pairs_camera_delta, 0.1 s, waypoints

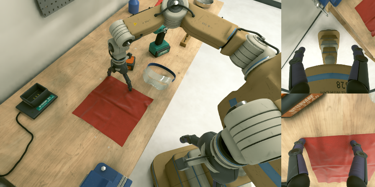R -108 -62 872, -9 56 82, 78 56 -29, 126, tips 0 -73 147, 0 72 147. L 135 182 415, -8 56 82, -27 -81 53, 126, tips 0 75 146, 0 -74 147. Camera 709, 9 -56 -82

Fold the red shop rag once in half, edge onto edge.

R: position x=+3 y=-8 z=-17 rotation rx=+0.0 ry=-0.3 rz=-0.4 grip=-21 thumb thumb_x=+0 thumb_y=+11 thumb_z=+0 index index_x=+0 index_y=-12 index_z=+0 | L: position x=+0 y=+0 z=+0 rotation rx=+0.1 ry=-0.1 rz=+0.1
